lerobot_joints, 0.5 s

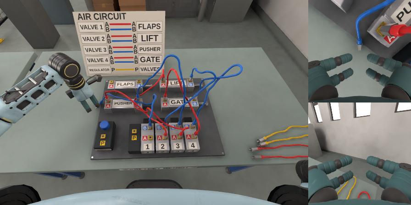R joints -43 5 40 129 126 35 -9, 278 -620 998, 48 -87 0, -87 -48 0, 26, tips 18 -21 109, 19 21 109, -19 21 109, -19 -21 109. L joints 39 52 -47 101 62 -94 75, 462 279 871, -1 0 -100, -78 -62 1, 27, tips 19 21 109, 19 -21 109, -19 -21 109, -19 22 109. Torso joints 724. Base. Head 0 57. Camera 122 0 1410, 54 0 -84, 0 -100 0
{"right_j1.pos": -42.7, "right_j2.pos": 5.3, "right_j3.pos": 39.8, "right_j4.pos": 128.6, "right_j5.pos": 126.1, "right_j6.pos": 35.1, "right_j7.pos": -8.6, "right_grip.pos": 24, "right_thumb_x.pos": 18.5, "right_thumb_y.pos": -21.2, "right_thumb_z.pos": 109.1, "right_index_x.pos": 18.6, "right_index_y.pos": 21.3, "right_index_z.pos": 109.0, "right_middle_x.pos": -18.6, "right_middle_y.pos": 21.4, "right_middle_z.pos": 109.0, "right_ring_x.pos": -18.6, "right_ring_y.pos": -21.5, "right_ring_z.pos": 108.9, "left_j1.pos": 39.4, "left_j2.pos": 52.1, "left_j3.pos": -47.1, "left_j4.pos": 100.8, "left_j5.pos": 62.4, "left_j6.pos": -94.5, "left_j7.pos": 74.9, "left_grip.pos": 24, "left_thumb_x.pos": 18.6, "left_thumb_y.pos": 21.4, "left_thumb_z.pos": 109.1, "left_index_x.pos": 18.6, "left_index_y.pos": -21.4, "left_index_z.pos": 109.1, "left_middle_x.pos": -18.6, "left_middle_y.pos": -21.2, "left_middle_z.pos": 109.3, "left_ring_x.pos": -18.6, "left_ring_y.pos": 21.5, "left_ring_z.pos": 109.4, "t1.pos": 723.7, "forward.pos": 0.0, "left.pos": 0.0, "turn_left.pos": 0.0, "pan.pos": 0.0, "tilt.pos": 57.1}

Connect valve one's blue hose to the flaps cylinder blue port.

{"right_j1.pos": -42.7, "right_j2.pos": 5.3, "right_j3.pos": 39.8, "right_j4.pos": 128.6, "right_j5.pos": 126.1, "right_j6.pos": 35.1, "right_j7.pos": -8.6, "right_grip.pos": 23, "right_thumb_x.pos": 18.5, "right_thumb_y.pos": -21.2, "right_thumb_z.pos": 109.2, "right_index_x.pos": 18.6, "right_index_y.pos": 21.6, "right_index_z.pos": 108.8, "right_middle_x.pos": -18.6, "right_middle_y.pos": 22.0, "right_middle_z.pos": 109.2, "right_ring_x.pos": -18.6, "right_ring_y.pos": -21.2, "right_ring_z.pos": 108.8, "left_j1.pos": 41.7, "left_j2.pos": 45.3, "left_j3.pos": -46.7, "left_j4.pos": 84.4, "left_j5.pos": 70.2, "left_j6.pos": -96.8, "left_j7.pos": 66.0, "left_grip.pos": 24, "left_thumb_x.pos": 18.6, "left_thumb_y.pos": 21.4, "left_thumb_z.pos": 109.1, "left_index_x.pos": 18.6, "left_index_y.pos": -21.8, "left_index_z.pos": 109.0, "left_middle_x.pos": -18.6, "left_middle_y.pos": -21.3, "left_middle_z.pos": 109.0, "left_ring_x.pos": -18.6, "left_ring_y.pos": 21.6, "left_ring_z.pos": 109.5, "t1.pos": 723.7, "forward.pos": 0.1, "left.pos": -0.1, "turn_left.pos": 0.0, "pan.pos": -0.1, "tilt.pos": 57.0}
